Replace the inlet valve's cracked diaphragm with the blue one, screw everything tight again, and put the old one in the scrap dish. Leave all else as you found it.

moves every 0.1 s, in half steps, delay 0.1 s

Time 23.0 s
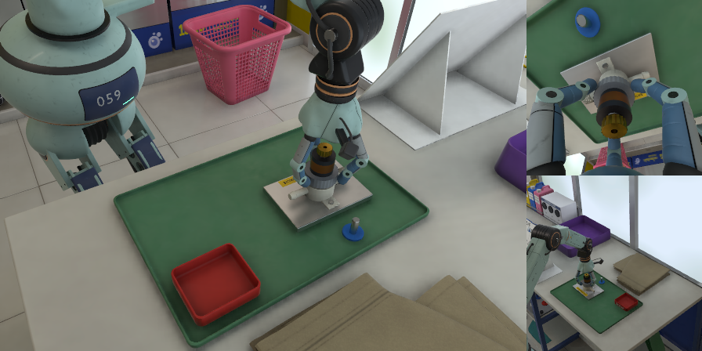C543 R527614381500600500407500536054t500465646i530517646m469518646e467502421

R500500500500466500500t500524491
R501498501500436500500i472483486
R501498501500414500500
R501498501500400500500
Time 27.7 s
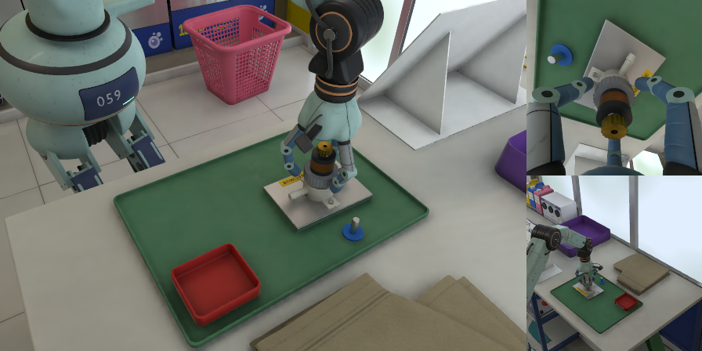C543 R527614381500600500459500591066t500459646i535521646m465520646e467502421

R500500500500600500500
R500500500500602500500
R500500500500602500500
R500500500500598500500
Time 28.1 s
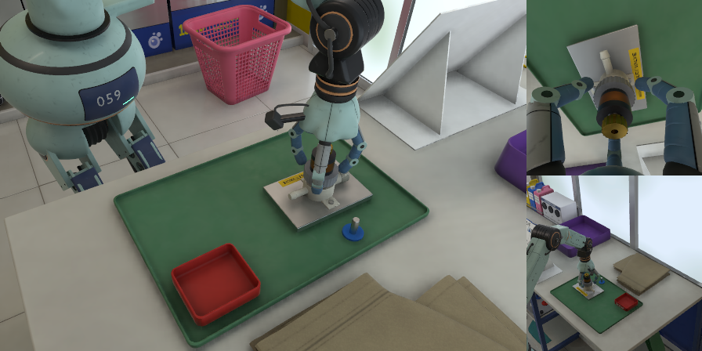C543 R527614381500600500542500591066t500459646i535521646m465521646e467502421

R500500500499588501500
R500500500499570501500
R501500501500540500500
hold
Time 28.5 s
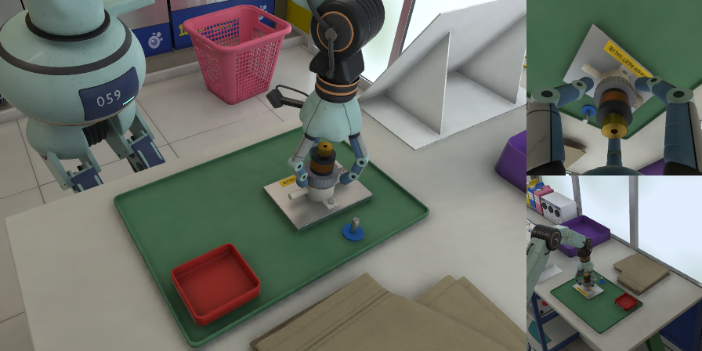C543 R527614381500600500581500558066t500459646i535521646m465521646e467502421

hold
Rt500501500i500499500m500499500
Rt500505500i496498500m504497500
hold
Rt500505500i496498500m504498500
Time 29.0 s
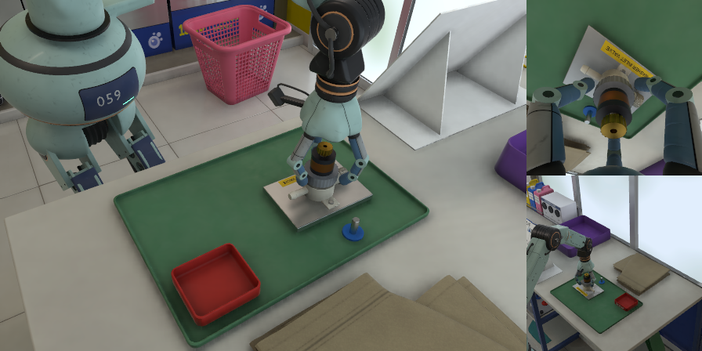C543 R527614381500600500582500558061t500462646i534520646m467519646e467502421

Rt500505500i496498500m504498500
Rt500499500i496498500m504498500
Rt500499500i496498500m499500500
R500500500500480500500t500506498i494496498m506496498
R497498500500450500500t500517495i483490493m518490493
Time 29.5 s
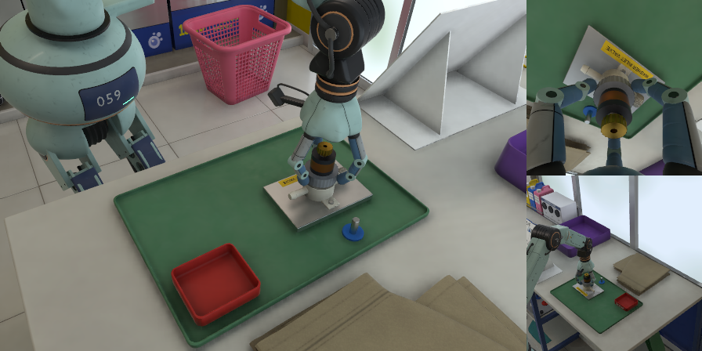C543 R527614381500600500580500560055t500464647i530518647m469517647e467502421

R497496500500426500500t500524492i473483487m529484487
R499496499500410500500t500524491i472482486m531483485
R500496500500404500500m531484485
R497496500501402499500
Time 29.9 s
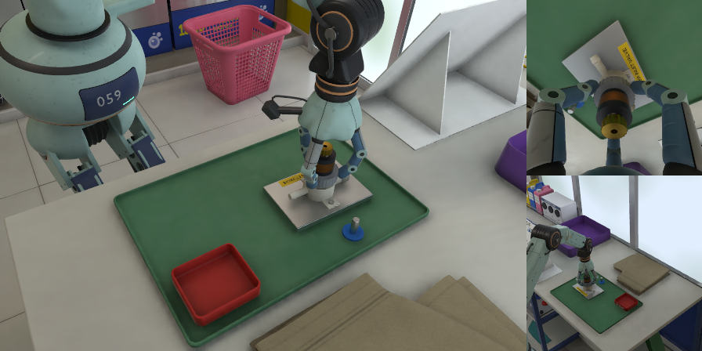C543 R527614381500600500542500591051t500467646i528518646m470516646e467501421

R497496500501402499500
R497496500500402500500
R497496500500406500500
R497496500501418501500
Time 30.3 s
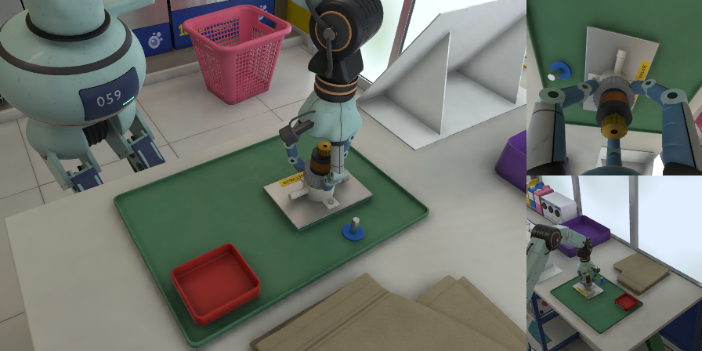C543 R527614381500600500460501592051t500467646i527518646m470516646e467501421

R496494499501444501500
R499492499500476500500
hold
hold
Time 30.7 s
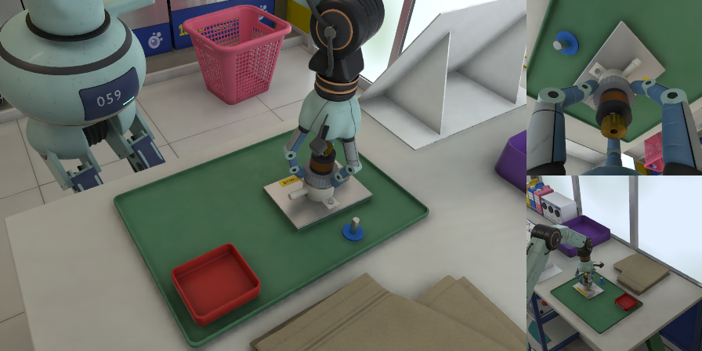C543 R527613381500600500432500574051t500467646i528518646m470516646e467501421

Ri473482486m531486486
hold
R497498500
R497486500
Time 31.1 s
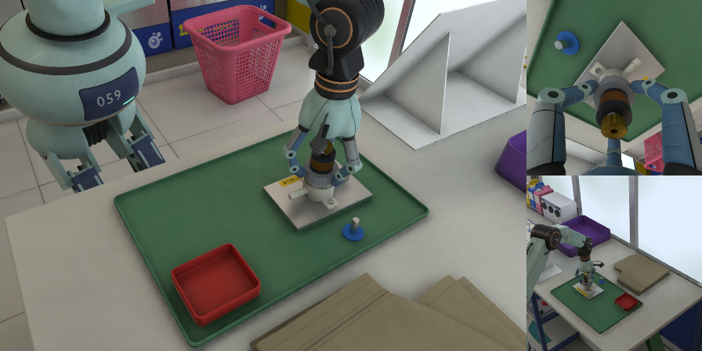C543 R527612381500600500432500574051t500467646i528517646m471517646e467501421

R499466499
R484452493500502500500
R460448486500506500500
R434460476500512500500
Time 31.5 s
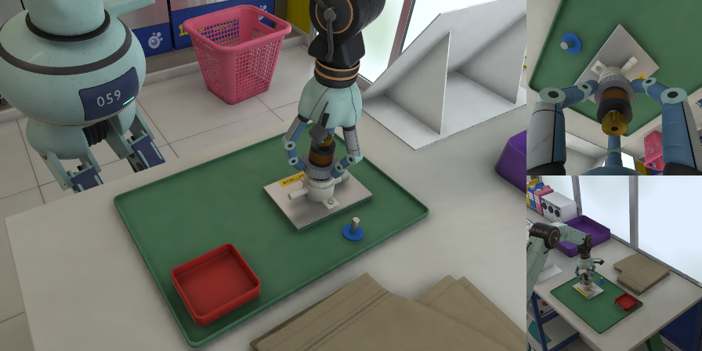C543 R525606380500600500433500574050t500467646i530517646m472516646e464497422

R413478466501520501500
R404498460501526501500i470484485m528487486
R401514460500526500500
R415540466500526500500
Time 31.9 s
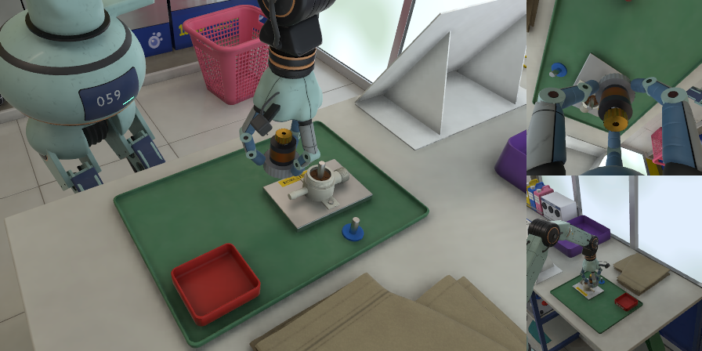C543 R507601373500600500444500583050t500468646i530517646m472516646e454488421

R435568474500528503500
R460582486500528503500
R484578493500526500500
R494564497500518500500
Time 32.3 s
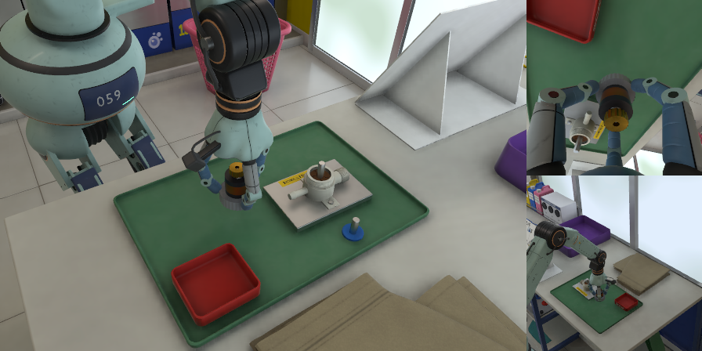C543 R493615367500600500463500593050t500468646i530517646m472516646e452491414

R497544500i469484485m529488486
R499526501
hold
R500512503500500500500
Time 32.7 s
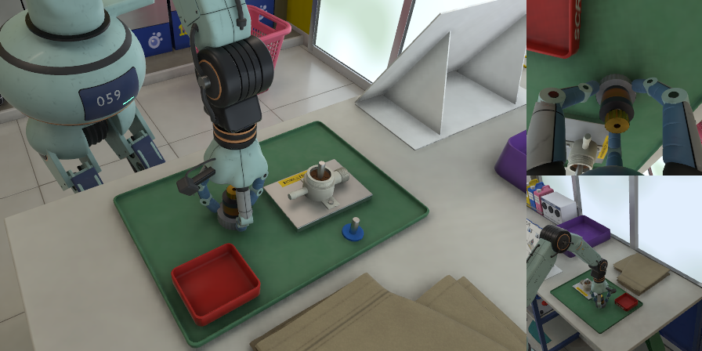C543 R492624366500600500470500595050t500469645i530518646m472517646e454497411

hold
R501500499
hold
hold
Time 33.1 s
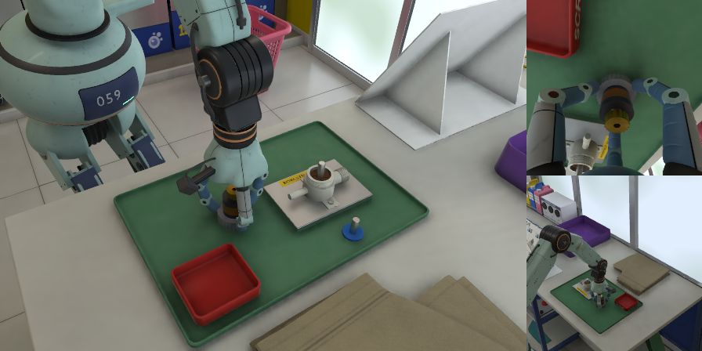C543 R492624366500600500470500596050t500469645i531518646m473517646e454497411

hold
hold
R500500500t501521492i468484485
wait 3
R500500500
Rt501520493m529488487
hold
hold
Rt501515495i475488490m522491491
Rt500505499i491496498m508497498
Rt500499500i501500500m499500500
Rt500497500i502501500m498501500
Rt500495500i504502500m496502500
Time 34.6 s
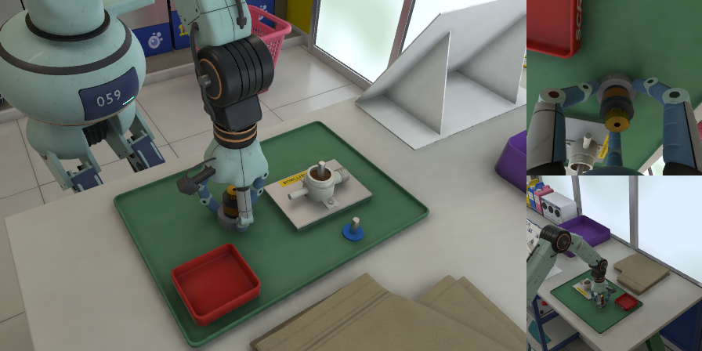C543 R492624366500600500470500595053t500467646i532519647m471518646e454497411

Rt500491500i506504500m492504500
Ri505503500
Ri502501500
R500498500t500498501
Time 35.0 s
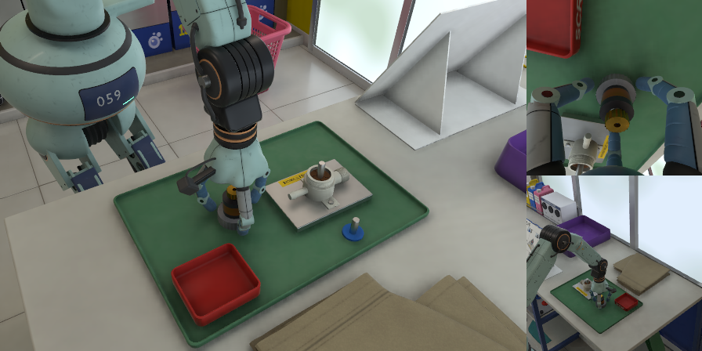C543 R492624366500600500470500595068t500459646i537522647m465521646e454497411

R499484501
R500464503
R500434503
R506414503
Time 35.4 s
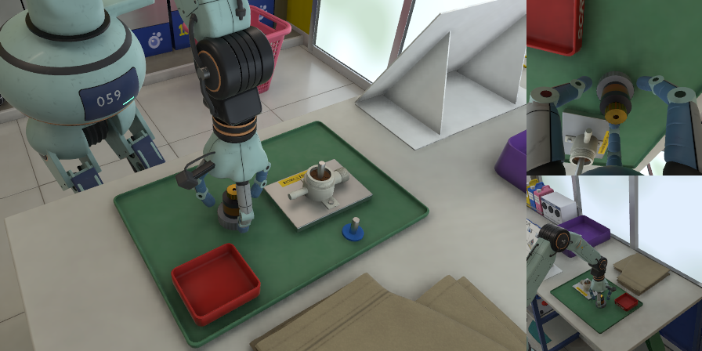C543 R492620366500600500470500595071t500457647i537522647m463522646e453494412

R535422513
R569442527
R592468536
R600490539
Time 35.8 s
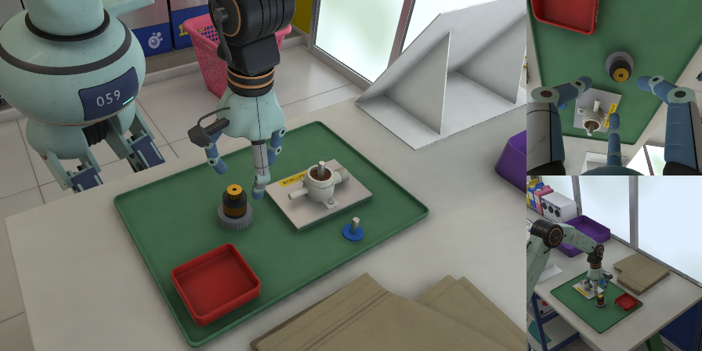C543 R500604370500600500470500595071t500457647i537522647m463522646e451487419

R597500539500500500500
R587502535
R568506526
R545510517
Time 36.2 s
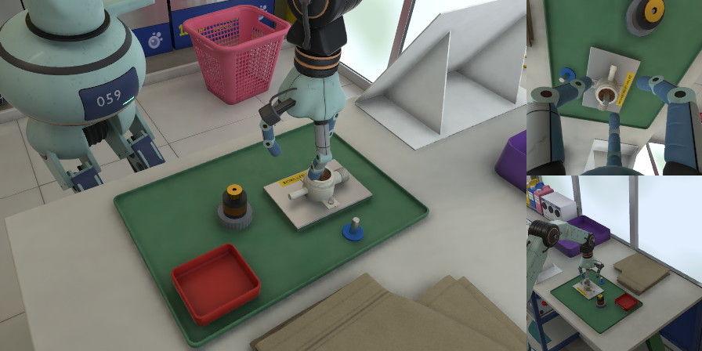C543 R521602378500600500470500596071t500457647i537522647m463522646e461493422

R524508510
hold
hold
hold
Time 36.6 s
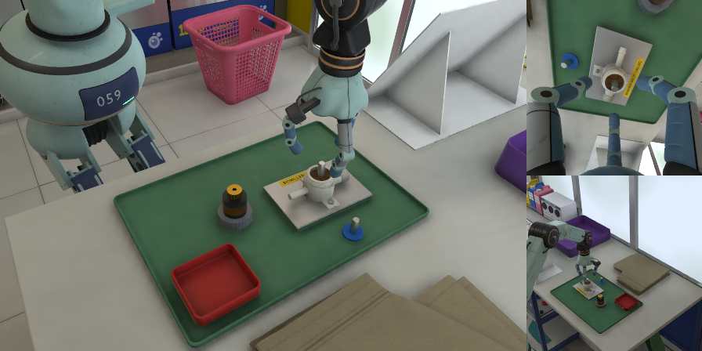C543 R527604381500600500470500596071t500457647i537522647m463522646e465497423

R501518499t500506500i495497500m504497501
R501536499t500512500i490494500m510494501
R501538499t500513500i490494500m510494500
R500528500t500513500i490494500m511494500
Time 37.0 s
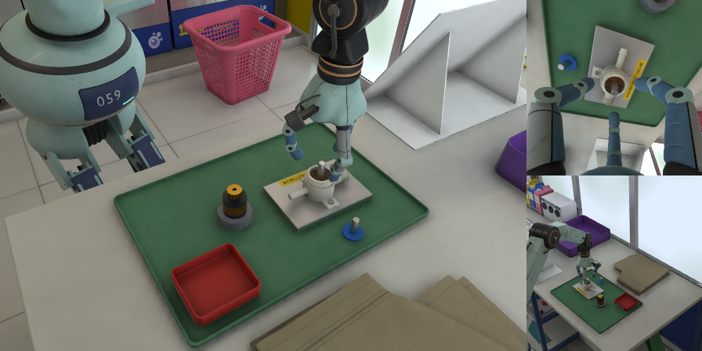C543 R527608380500600500470500596061t500463647i533520647m466519647e466499422

R500516500i490494500m511494500
R500506500t500506500i496497500m506497500
Rt500504500i495497500m505497500
Rt500504499i496498499m504498499
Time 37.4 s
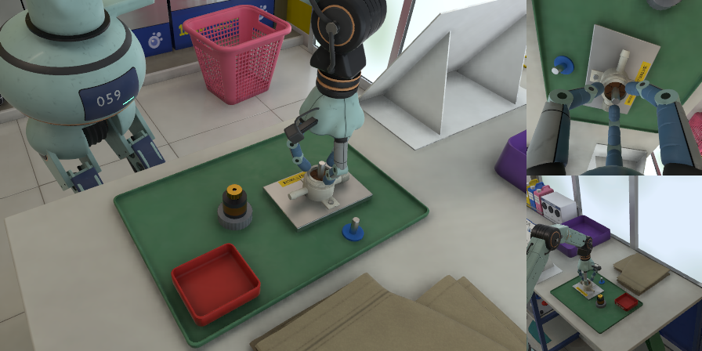C543 R527612380500600500470500596034t500476647i522513647m478513647e467501421

Rt500505500i496498500m504497500
Rt500505500i496497500m505497500
Rt500505500i496498500
Rt500506500i496497500m505497500
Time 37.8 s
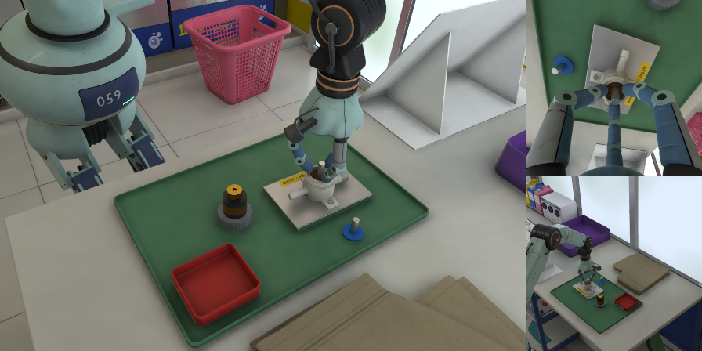C543 R527612380500600500470500596024t500481647i518511647m483510647e467501421

Rt500505500i496497500m505497500
Rt500505500i496498500m505497500
Rt500505500i495498500m505497500
Rt500505500i495498500m505497500
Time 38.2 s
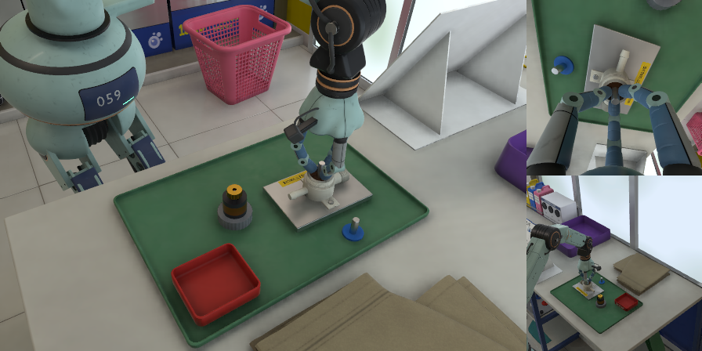C543 R527612380500600500470500596011t500488647i513507647m488507647e467501421

Rt500502499i498499499m503499499
Rt500505497i493496496m508496495
Rt500509494i488493492m513493491
R500500500t500511493i486492491m515491490
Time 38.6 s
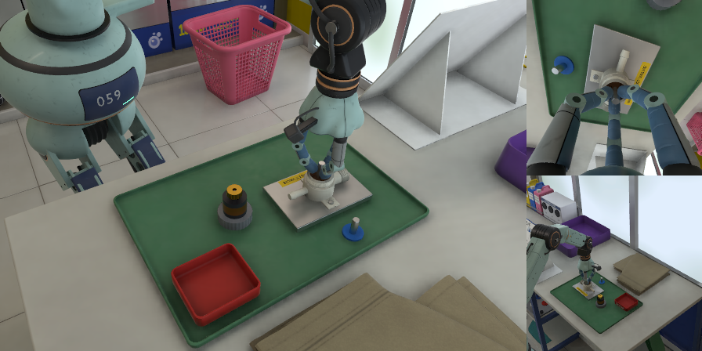C543 R527612380500600500470500596008t500490647i512507647m490506647e467501421

Rt500511494m514492491
R500496500
R500484500
R499470493
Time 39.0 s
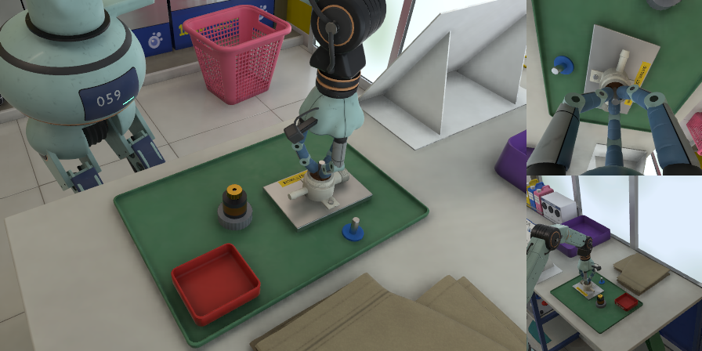C543 R527611380500600500470500596006t500490646i511506646m491506647e467501421

R493468467
R483472438
R478484412
R475500401
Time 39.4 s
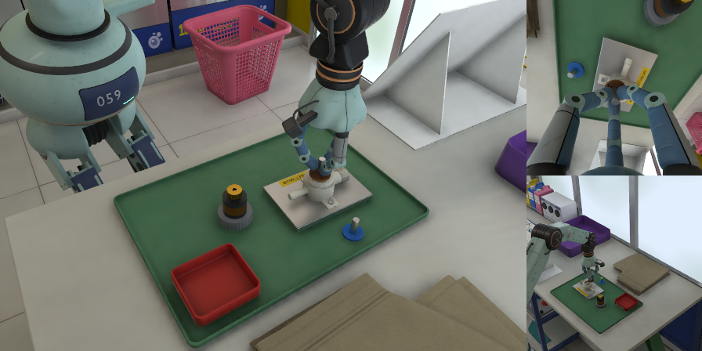C543 R525605373500600500470500596006t500490646i511506646m491506647e464500419

R475524404
R477544411
R485560439
R492568469
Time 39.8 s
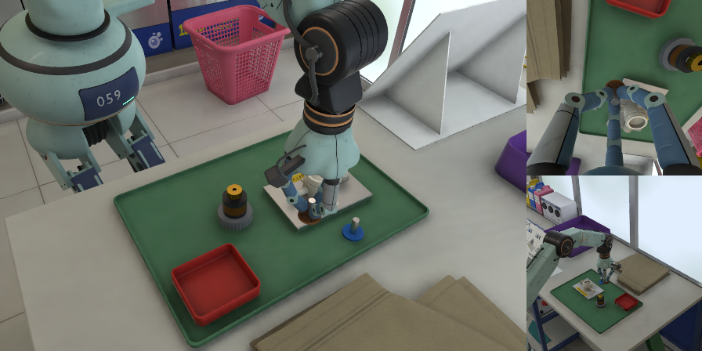C543 R519611351500600501470499596006t500490646i511506646m491506647e463514406

R499556490
R500538497
R500518500
hold
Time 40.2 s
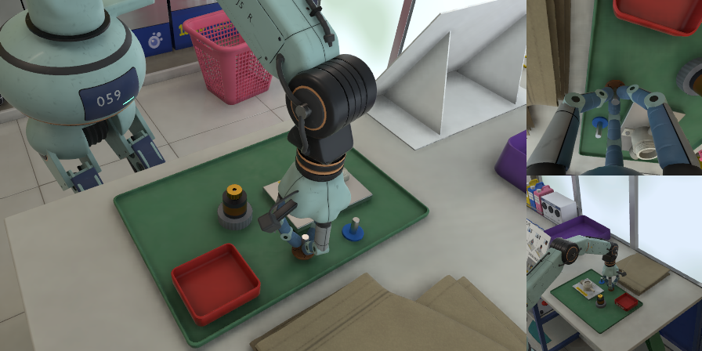C543 R519622348500600500470500595006t500490646i511506646m491506647e464520404

hold
Rt500508496i490494494m510493494
Rt500503499i497498498m503498498
Rt500499500i501501500m499501500
Rt500497500i503502500m497502500
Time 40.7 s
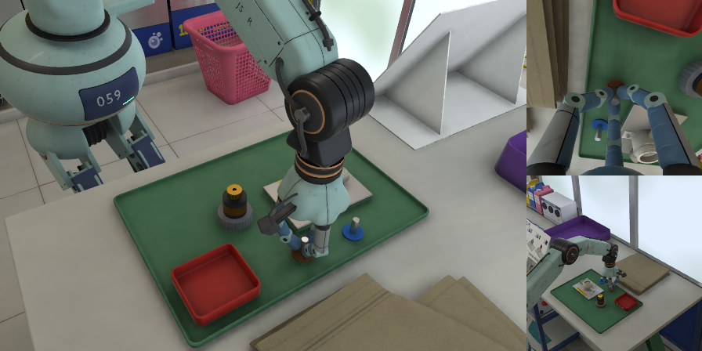C543 R519622348500600500470500596007t500490646i512506646m490506647e464520404

Rt500495500i504502500m496502500
Rt500487500i510506500m490506500
Rt500490500i506504500m492505500
Rm494503500
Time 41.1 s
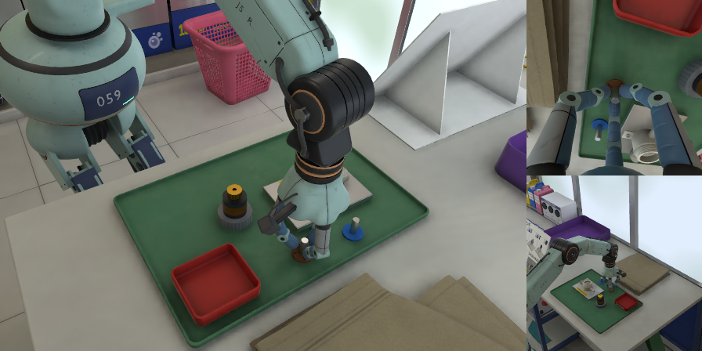C543 R519622348500600500470500596020t500483647i517509646m485509647e464520404

Rm498501500
hold
R500498500
R500478500
R506454503
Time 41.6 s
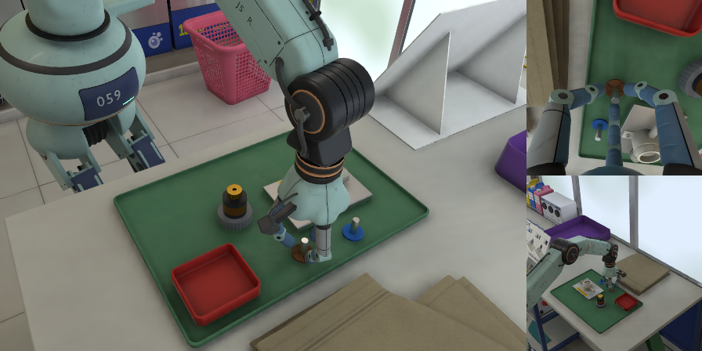C543 R519622348500600500470500596031t500477647i520512646m480512647e464520404

R530446516
R559454529
R578474536
R580494539
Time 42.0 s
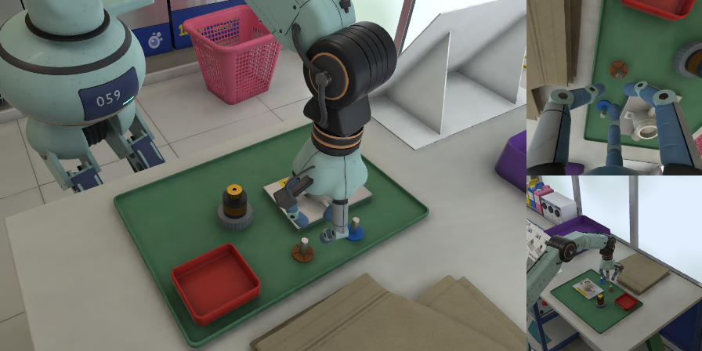C543 R525611352500600500470500596031t500477647i520512646m480512647e466517407

R563512530
R542518520
R521512510
hold
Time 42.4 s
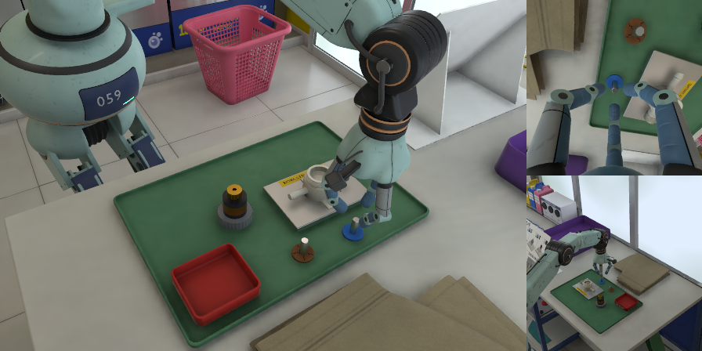C543 R539612358500600500470500596031t500477647i520512646m480512647e473527411

hold
R500500500
R500504500
R499520501
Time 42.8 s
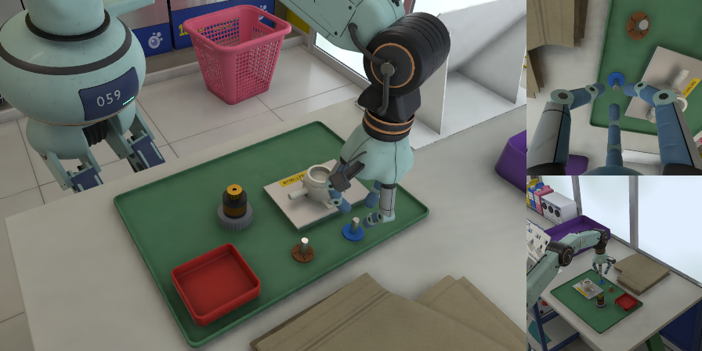C543 R540613359500600500470500596031t500477647i520512646m480512647e473528411

R497538503
R499542504
R500536503
R500518500
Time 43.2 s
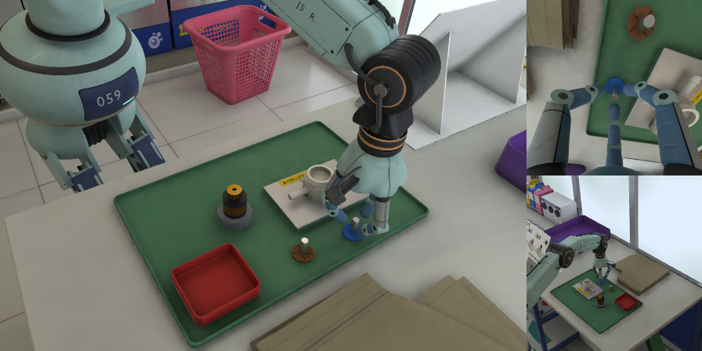C543 R540620359500600500470500595031t500477647i520512646m480512647e474531410

hold
hold
hold
Rt500505500i496498500m505497500
hold
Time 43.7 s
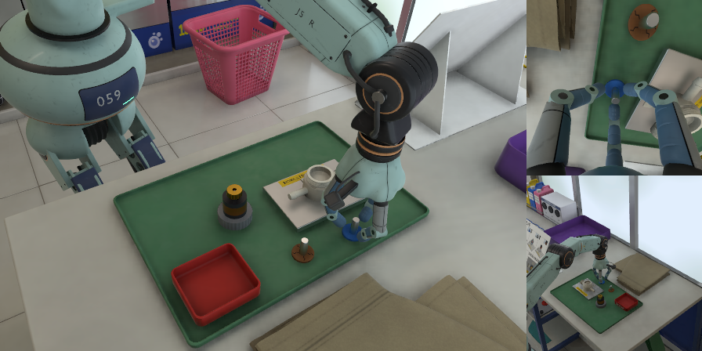C543 R540622359500600500470500596030t500477647i520512646m480512647e474532410

Rt500505500i496498500m505497500
Rt500505500i496497500m505497500
Rt500505500i496497500m505497500
Rt500505500i496497500m505497500
